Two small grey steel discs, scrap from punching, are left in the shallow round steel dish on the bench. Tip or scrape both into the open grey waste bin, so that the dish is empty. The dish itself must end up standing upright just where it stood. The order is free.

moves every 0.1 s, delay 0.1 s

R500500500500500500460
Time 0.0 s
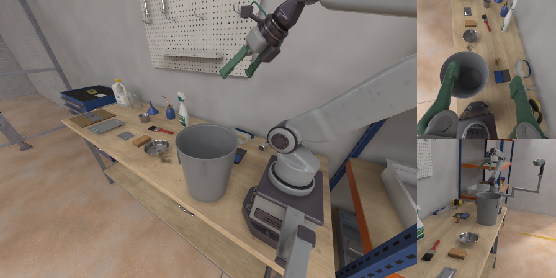C534 R522521368455574549580509560100

R494505505500500500460
R483512512499501500460
R474519518498501501460
R468523522498501501477
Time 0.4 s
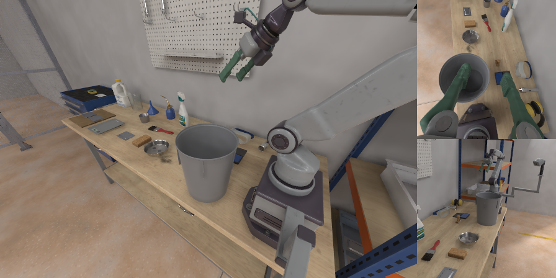C534 R517524371455575549580510559051

R465526525498502501500
R463527525498502502500
R463528525
R463529525499501502500
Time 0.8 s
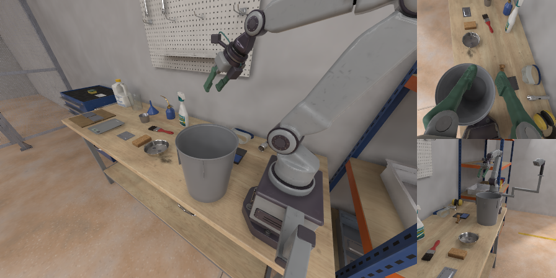C534 R500537383455576547582513556038

R463529525498502502500
R464529525498502503500
R464530525499501503500
R464531525499501503500
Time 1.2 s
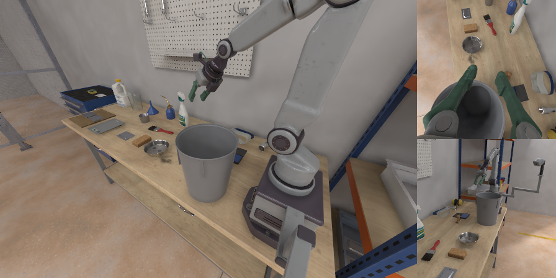C534 R485550394455576546583517554038

R465532525499501503500
R466532524499501504500
R466533524498501504500
R467534524498500504500
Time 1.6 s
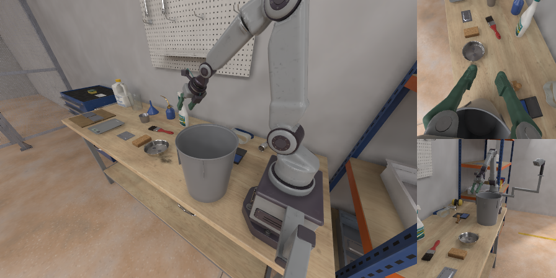C534 R470564404452575545583521552038

R469536524498500504500
R470537524498500505500
R471538523498500505500
R473540521497499505500
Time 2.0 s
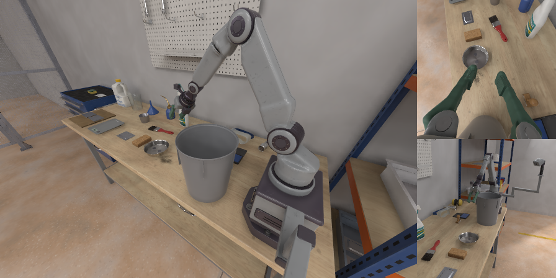C534 R457580414448574543582528551038

R475541520497498506500
R477543519496498506500
R478544518496498506500
R479545517496497506500
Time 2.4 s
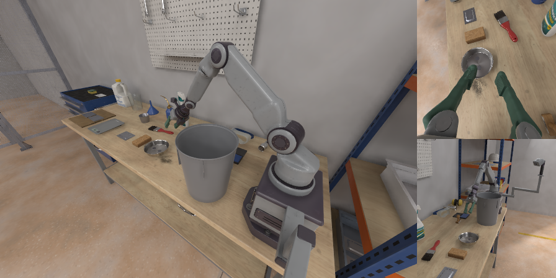C534 R446599422441572538578536551038

R481543515497497506500
R484538513497498506500
R487530511498499505500
R490523509498499504500
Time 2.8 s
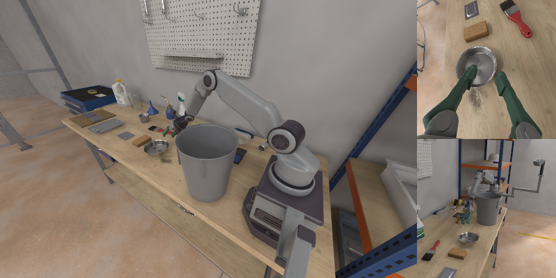C534 R439615427435568532573545552038

R493515506
R497509504
R499504502500500501500
R499501502
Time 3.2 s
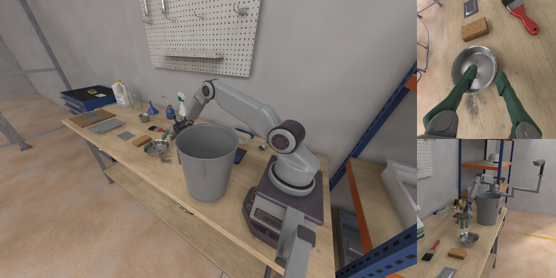C534 R437620429433567531571547552038

R499501501
hold
hold
R500501500
R501509503
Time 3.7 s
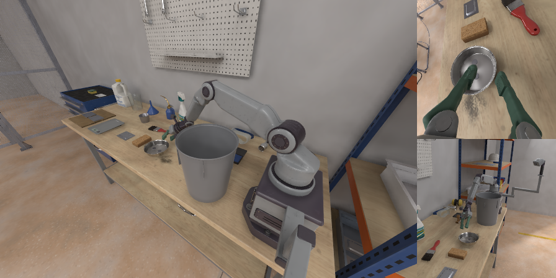C534 R437620429433567531571547552038

R501519506500501500500
R499524507500502500500
R497524506500503500500
R495522504
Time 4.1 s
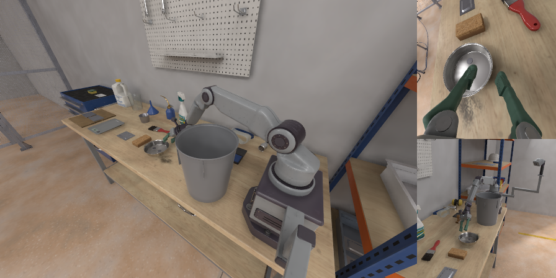C534 R437628432433567532572547551038

R495519503
R496515503
R496512502
R497509501
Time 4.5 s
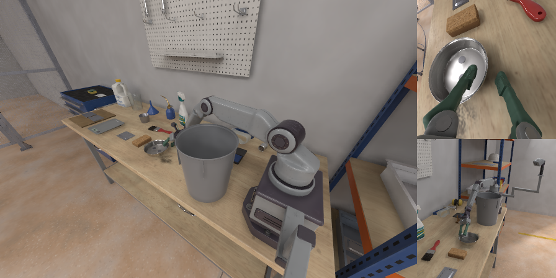C534 R435635433434567533573547550038

R500500500
hold
hold
hold
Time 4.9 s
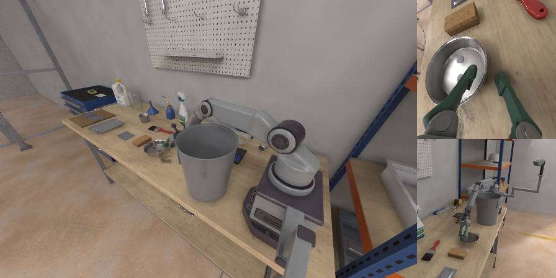C534 R435636433434567533573547550038

hold
hold
R499499500
R497497500
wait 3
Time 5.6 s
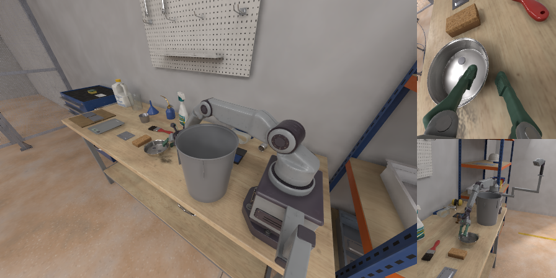C534 R434635433434567533573547550038

R500500500500500500462
hold
hold
hold
hold
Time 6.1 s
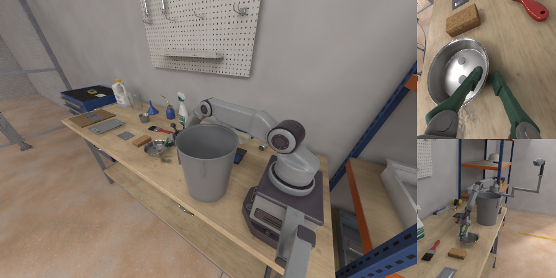C534 R434635433433567533573547550003

hold
R501495499
R503487498
R504475497500501500500
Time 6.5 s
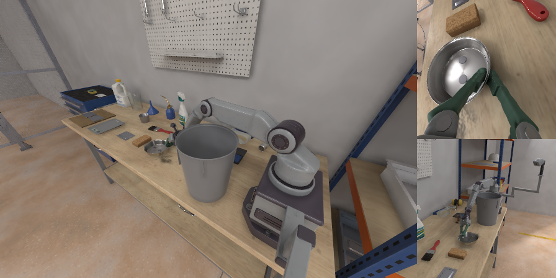C534 R434634433434567533573547550002

R506466495500502499500
R509459492
R513454490499501499500
R515451488499502499500
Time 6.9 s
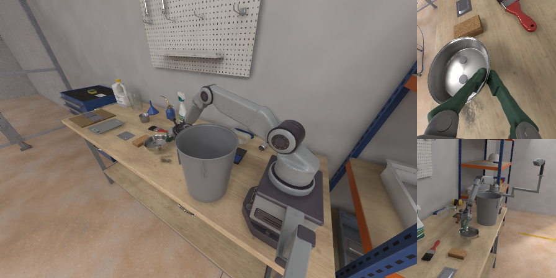C534 R438619430436568535575545549002

R517451486500503500500
R518452484501503500500
R519453483501502500500
R519453483501502500500
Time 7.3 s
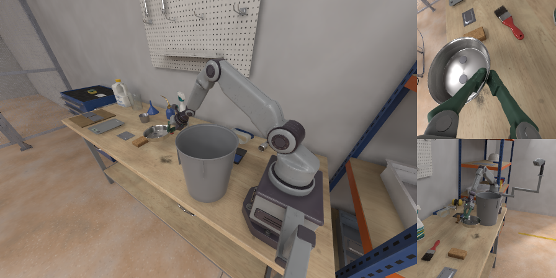C534 R446599424439569538577544546002

R520454482501503500500
R522455481502503499500
R524457480503502498500
R526459479503502497500
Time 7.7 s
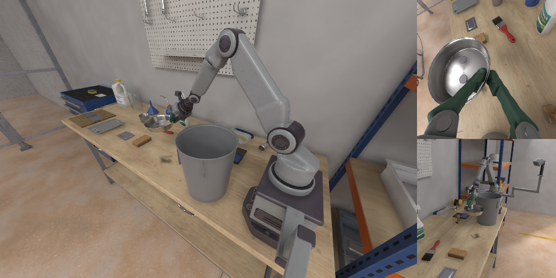C534 R454582417441569541579542544002

R527461478503502496500
R527464478504501495500
R525467480504501495500
R521472483503501496500
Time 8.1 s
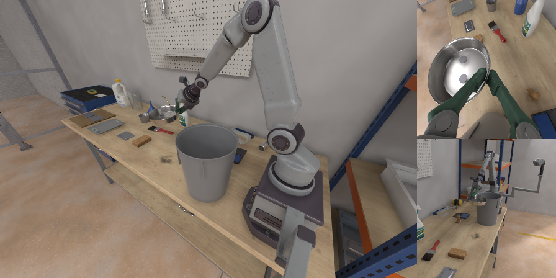C534 R467564407447571547583533544002

R517478486502500497500
R512485490501500498500
hold
R501498499
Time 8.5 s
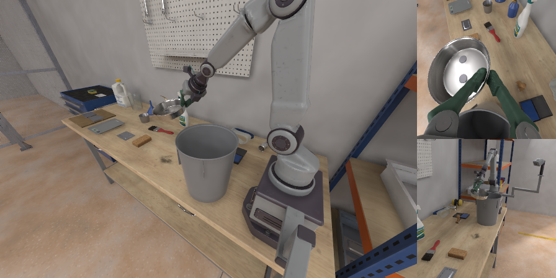C534 R474556401451572549585527545002

hold
hold
R507489491501500499500
R516478481502500497500
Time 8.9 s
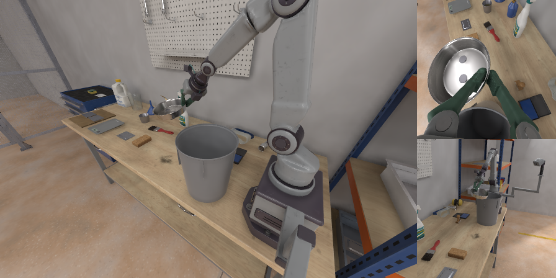C534 R474556401451572549585527545002

R522469474504500494500
R524465473505501491500
R524462473506500488500
R524462475508498486500
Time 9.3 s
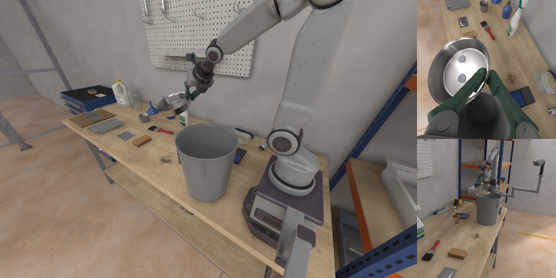C534 R484542390460574554588514546002

R521466479509498485500
R518472483509498484500
R514481487509498484500
R511489489509498484500
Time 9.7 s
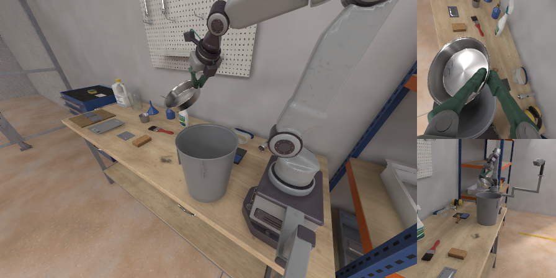C534 R493530381476575562586488549002

R509496490509498484500
R507499491509498484500
R505501492509498484500
R503503493509499484500
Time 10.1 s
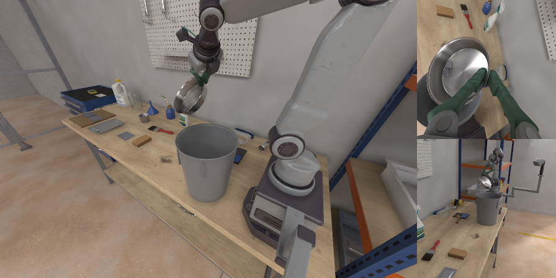C534 R496528377492569571579461548002

R502505493510499485500
R502506492510498485500
R501506492510499485500
R500506492510499485500
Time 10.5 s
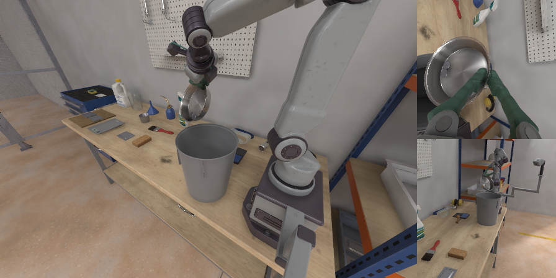C534 R497530375504560580568440542002

R500507492510499485500
R500508492510499484500
R499508492510499484500
R498508492510499485500
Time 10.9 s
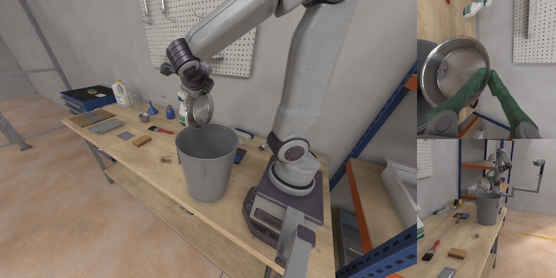C534 R497534371516543589548418531002

R497508492511500485500
R496508492511500485500
R495508492511499485500
R495508492510499485500
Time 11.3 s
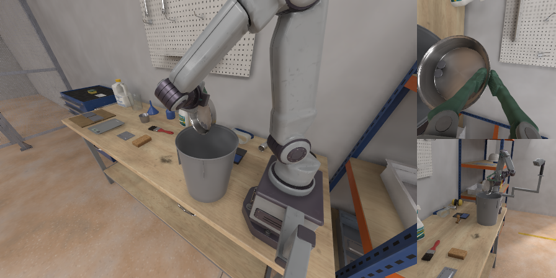C534 R496537367523523594528405517002

R495508492510499484500
R495508492511499485500
R495507492511499485500
R495507493510499486500
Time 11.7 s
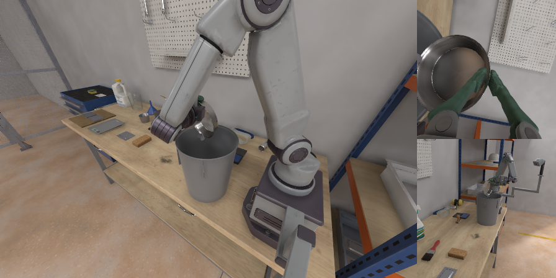C534 R493541364525502597505400501002

R496506494509499488500
R497505495507499490500
R498503497504500494500
hold
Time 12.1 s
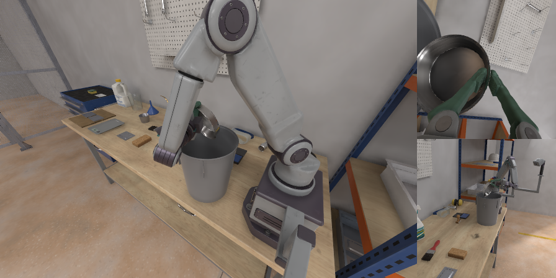C534 R492543361522487597489401489002

hold
hold
hold
R500500500501500499500
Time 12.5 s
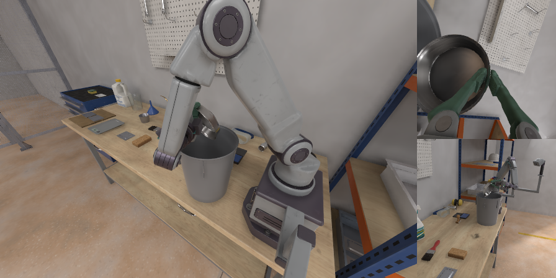C534 R492543361523487596488401489002

hold
hold
R495490508497500504500
R489480517493500510500
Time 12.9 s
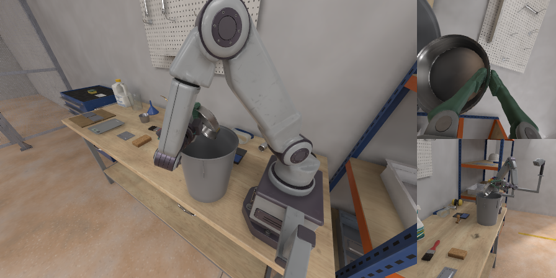C534 R491543361523486596488401489002

R484475523491500514500
R481475525491499514500
R480478527490499515500
R479483528490499516500
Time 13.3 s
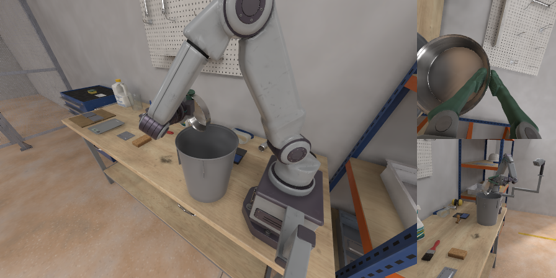C534 R485533371524505597509400503002

R478491528490499516500
R477498528490498516500
R476506529490498516500
R476513529489499516500
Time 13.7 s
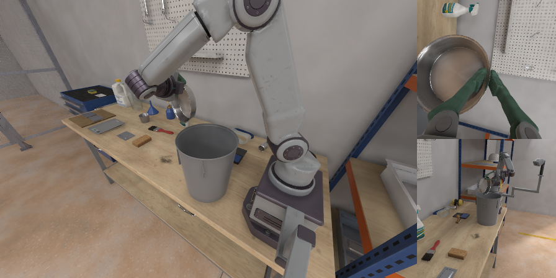C534 R477530382520524595529406517002

R476520528489499516500
R477525527489499516500
R478531526488499516500
R478535524487499515500
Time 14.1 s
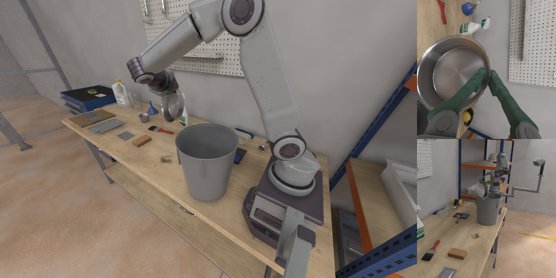C534 R465539396510544589552422533002

R479538523487499515500
R480540523487500516500
R481542522487500516500
R481544520487500516500
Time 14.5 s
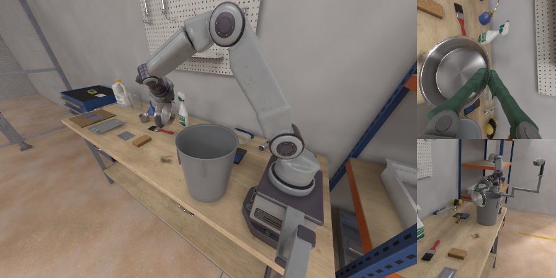C534 R457555406498561579568443546002

R482545520487499516500
R482546519487499516500
R482546518487500516500
R483546518487500516500
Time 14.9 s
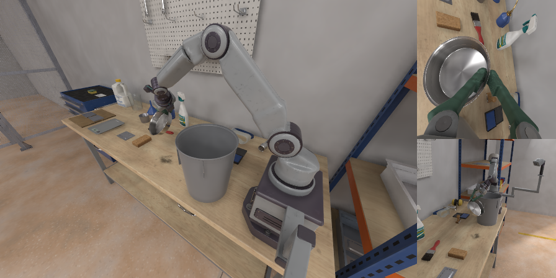C534 R449574415482572567578468555002

R484547517487500516500
R485547516487500516500
R485547516488500516500
R486548515488500517500
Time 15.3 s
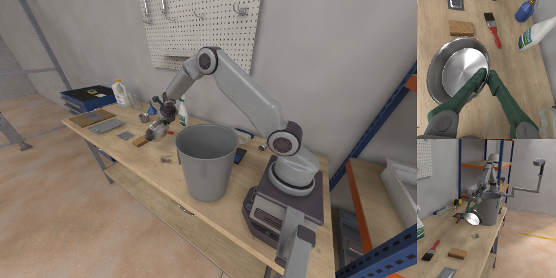C534 R442594423465577554582497558002

R487549513488500517500
R488549512488500517500
R490548511489500516500
R492544508491500514500
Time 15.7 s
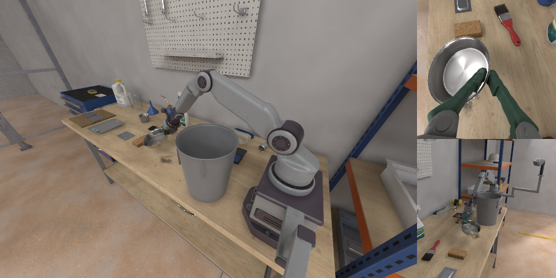C534 R436615430447574541579525556002

R494538506493500512500
R496532504494500510500
R498525502495500507500
R498519501497500505500
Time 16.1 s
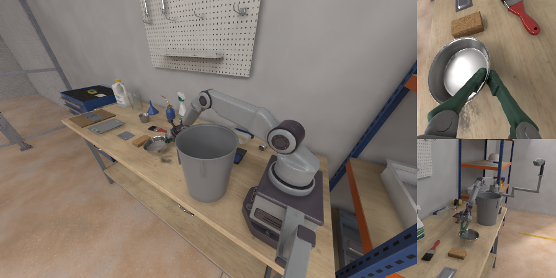C534 R434630432436568535573542554002

R498512500498500504500
R499507500
R500503500
R500502500499500501500
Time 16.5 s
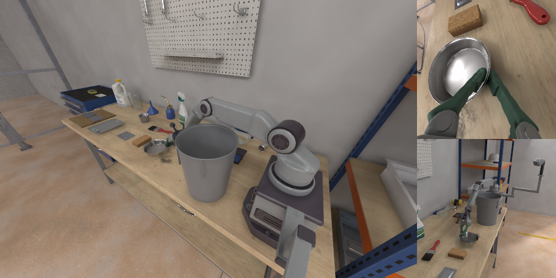C534 R433635433433567533572546553002

hold
hold
R500499500
hold
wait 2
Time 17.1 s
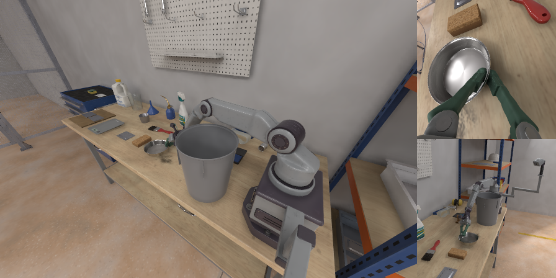C534 R434635433433567533572546552002

R500500500500500500530
hold
hold
hold
hold
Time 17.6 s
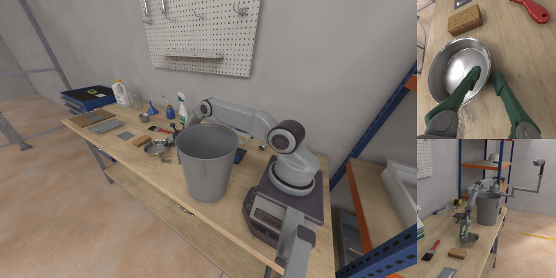C534 R433635433433567533572546552036

hold
hold
R504491499500500501500
R508480497
R514469494
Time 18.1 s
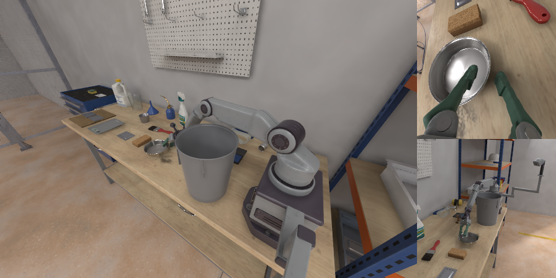C534 R434634433433566533571547552036

R519462492
R522461491
R522465489
R520471490
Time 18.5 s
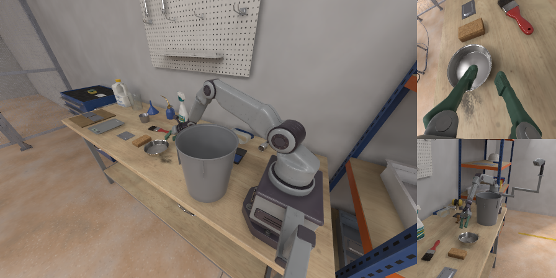C534 R443617429432566533571547552036

R517477491
R511487494
hold
hold
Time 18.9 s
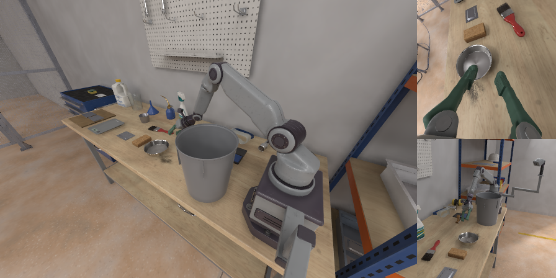C534 R449609426433566533571547552036

hold
R500500500
hold
hold
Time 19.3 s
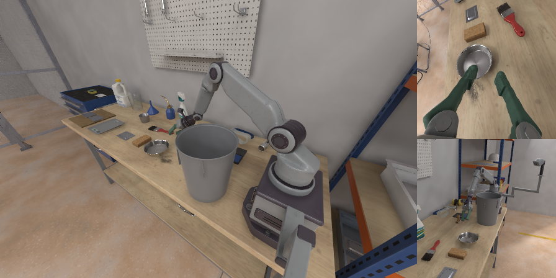C534 R449609426433566533571547552036

hold
hold
hold
hold
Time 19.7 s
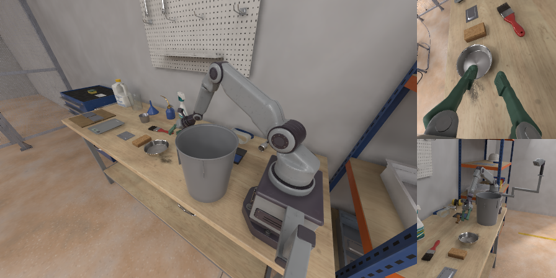C534 R449609426433566533571547552036

hold
hold
hold
hold
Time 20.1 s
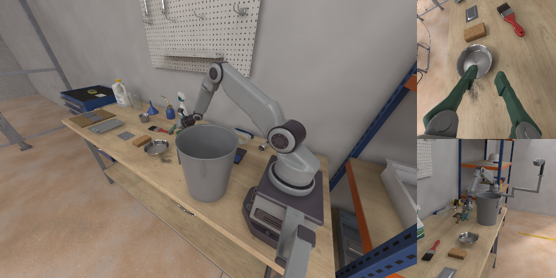C534 R449609426433566533571547552036

done
